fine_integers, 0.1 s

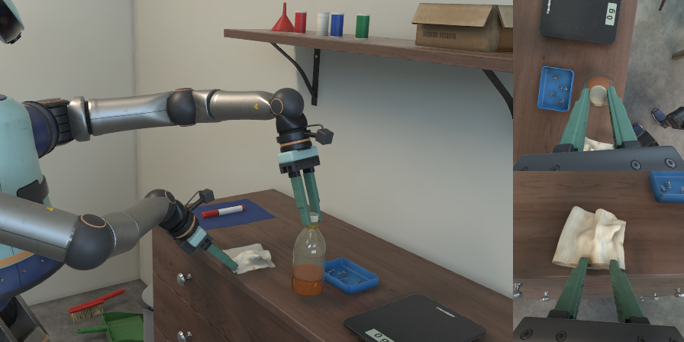R 449 259 16, 54 48 -69, 64 -77 -4, 33. L 639 161 176, 29 -19 -94, -53 -85 2, 24. Camera 727 -935 581, -17 95 -28, 98 19 3
44863,25892,1620,-24973,-8800,-10407,3263,63926,16110,17572,28753,-8132,5058,2440

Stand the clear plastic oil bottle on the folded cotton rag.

44862,25873,1226,-25020,-8764,-10289,3255,62849,17222,20716,28753,-8119,5053,1008
